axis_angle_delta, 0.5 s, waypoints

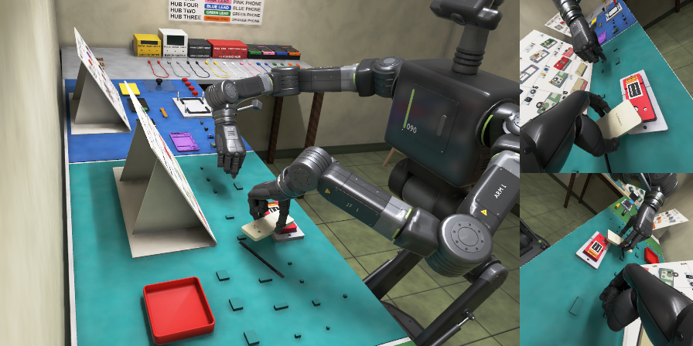R 499 -235 60, 0 -1 -100, 5 100 -1, 0, tips 21 44 80, 18 47 124, 6 44 75, -10 40 66, -23 38 60. L 504 -4 58, 0 0 -100, -28 96 0, 49, tips 15 -13 124, 24 -77 126, 6 -77 125, -10 -43 56, -22 -42 51. Base. Camera 949 719 634, -43 -77 -47, -90 43 12

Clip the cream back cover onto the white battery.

right position: 0.0 0.0 0.0; thumb: 0.0 0.1 0.0; index: 0.0 0.1 0.0; middle: 0.0 0.0 0.0; ring: 0.0 0.0 0.0; little: 0.0 0.0 0.0
left position: -2.0 -2.3 0.0; rotation: 0.01 0.00 1.00 20.4; gripper: 3.4; thumb: 0.0 -1.9 -0.3; index: -0.1 1.0 -0.2; middle: 0.0 0.8 -0.2; ring: 0.0 0.1 0.1; little: 0.1 0.1 0.1
base: 0.0 0.0 0.0
